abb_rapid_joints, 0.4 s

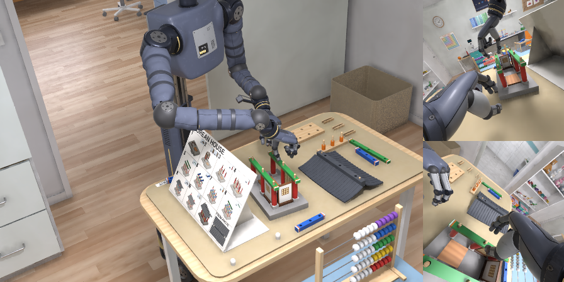R joints 61 42 -78 87 83 -47 -25, 570 -133 181, 2 -1 -100, 46 89 0, 34, tips 15 22 125, 24 71 126, 6 72 126, -10 41 66, -21 39 60. L joints -8 15 -35 114 7 -38 23, 411 -20 121, 19 -43 -88, -89 30 -34, 31, tips 15 -23 124, 23 -69 125, 6 -70 125, -10 -40 66, -21 -39 59. Torso joints 807. Base. Camera 1393 -1426 1263, -56 62 -55, 77 63 -9
T_ROB_R: MoveAbsJ [61.5,41.9,-77.7,86.9,83.5,-46.6,-25.4], vmax, fine, tool0;
T_ROB_R: g_MoveTo 34.2;
T_ROB_R: Set_thumb [15.1,22.2,124.6];
T_ROB_R: Set_index [23.8,71.1,125.6];
T_ROB_R: Set_middle [6.4,71.8,125.7];
T_ROB_R: Set_ring [-9.7,40.6,65.6];
T_ROB_R: Set_little [-21.0,39.2,59.6];
T_ROB_L: MoveAbsJ [-7.9,14.7,-34.9,113.6,6.9,-38.4,22.8], vmax, fine, tool0;
T_ROB_L: g_MoveTo 31.3;
T_ROB_L: Set_thumb [14.5,-23.3,124.2];
T_ROB_L: Set_index [23.3,-69.4,125.0];
T_ROB_L: Set_middle [6.0,-69.8,125.2];
T_ROB_L: Set_ring [-9.8,-40.2,66.0];
T_ROB_L: Set_little [-21.1,-39.0,59.5];
Set_torso [806.9];
Set_base [0.0,0.0,0.0];

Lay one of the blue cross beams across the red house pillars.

T_ROB_R: MoveAbsJ [61.2,41.8,-77.7,86.7,83.4,-46.3,-25.6], vmax, fine, tool0;
T_ROB_R: Set_thumb [14.7,21.7,125.1];
T_ROB_R: Set_middle [6.4,71.9,125.7];
T_ROB_R: Set_ring [-9.7,40.6,65.2];
T_ROB_R: Set_little [-20.7,39.3,59.8];
T_ROB_L: MoveAbsJ [-8.1,14.7,-35.4,108.6,6.7,-33.2,22.6], vmax, fine, tool0;
T_ROB_L: Set_thumb [14.6,-23.4,124.3];
T_ROB_L: Set_index [23.3,-68.9,125.0];
T_ROB_L: Set_middle [6.0,-69.8,125.1];
T_ROB_L: Set_ring [-9.8,-40.2,66.2];
T_ROB_L: Set_little [-20.9,-39.0,59.5];
Set_torso [835.7];
Set_base [0.3,0.0,0.0];
